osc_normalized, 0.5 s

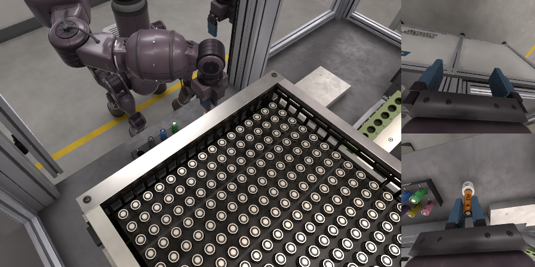R 754 -156 97, -1 1 -100, 0 100 1, 17. L 517 120 108, 0 0 -100, 0 100 0, 94. Camera 1160 -542 744, -43 37 -82, 64 77 2

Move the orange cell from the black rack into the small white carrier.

[-0.005, -0.002, -0.217, 0.000, 0.000, 0.000, 0.99, 0.000, 0.000, 0.000, 0.000, 0.000, 0.000, -1.00]
